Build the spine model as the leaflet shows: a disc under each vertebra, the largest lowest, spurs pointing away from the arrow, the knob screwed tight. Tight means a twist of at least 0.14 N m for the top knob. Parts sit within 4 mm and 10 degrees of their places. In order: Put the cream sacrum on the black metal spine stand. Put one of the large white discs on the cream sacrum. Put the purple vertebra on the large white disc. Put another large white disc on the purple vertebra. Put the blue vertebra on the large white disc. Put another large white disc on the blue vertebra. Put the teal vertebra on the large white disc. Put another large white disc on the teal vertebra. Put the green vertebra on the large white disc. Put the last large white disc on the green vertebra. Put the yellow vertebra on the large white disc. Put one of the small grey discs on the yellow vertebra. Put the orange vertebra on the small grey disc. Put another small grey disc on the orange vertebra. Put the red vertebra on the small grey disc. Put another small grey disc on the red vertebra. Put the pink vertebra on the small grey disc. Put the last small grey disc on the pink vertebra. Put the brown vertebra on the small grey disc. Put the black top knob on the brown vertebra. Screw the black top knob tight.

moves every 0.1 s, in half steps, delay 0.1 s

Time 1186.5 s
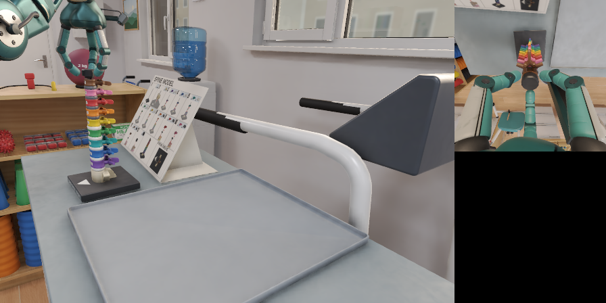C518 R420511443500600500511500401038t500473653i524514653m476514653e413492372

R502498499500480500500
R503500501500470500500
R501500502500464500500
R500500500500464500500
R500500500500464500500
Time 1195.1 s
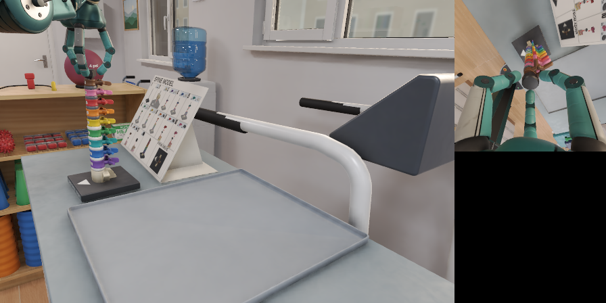C518 R420510442500600500593500464038t500473652i524514652m476514653e421482379

Rt500504500i496498500m505497499
Rm505497500
Rt500504500i496498500
Rt500504500i496498500m504498500
Rt500499500i501500500m504498500
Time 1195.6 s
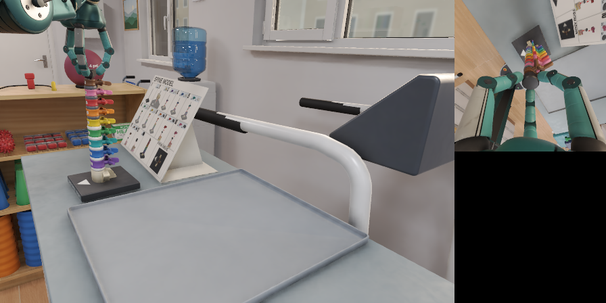C518 R420510442500600500593500464029t500477652i520512653m481511653e421482379

Rt500501500i499499500m501500500
R500500500500504500500t500504499i494497498m504497498
R500500500500510500500
R500500500500518500500
R500500500500526500500
R500500500500530500500
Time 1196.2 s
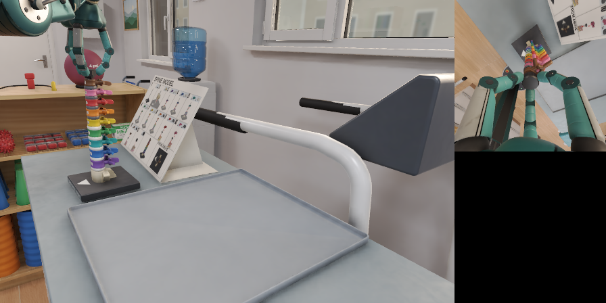C518 R420510442500600500589500455027t500478653i520511653m482510653e420483378

R499500498500530500500
R502500499500532500500
R500500500500532500500
R499500498500530500500
R501500497500530500500
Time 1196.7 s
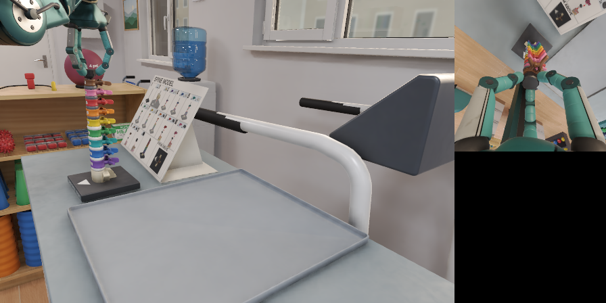C518 R420510442500600500573500432027t500478653i520511653m482510652e419486376

R502500499500530500500
R500500500500532500500
R500500500500532500500
R500500500499530498500
R502500499499530498500
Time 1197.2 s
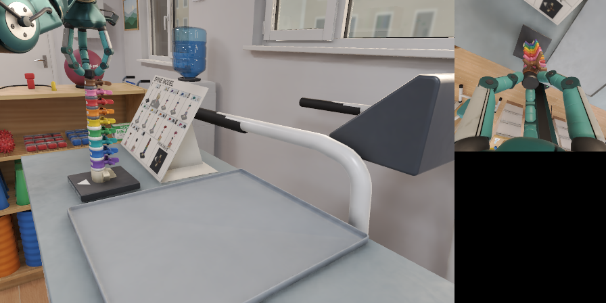C518 R420510442499600500551500414027t500478653i520511653m482510652e417489374

R502500499500530500500
R502500499502530499500
R500500500502530499500
R500500500500532500500
R502500499500530500500
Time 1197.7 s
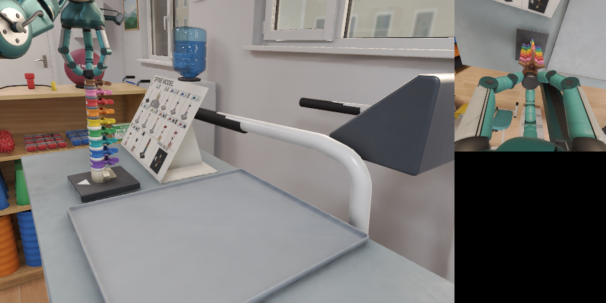C518 R420510443500600500525500403027t500478653i520511653m482511652e414491373

R502500499499522498500
R500500500499514498500
hold
hold
Ri497497499m503498499
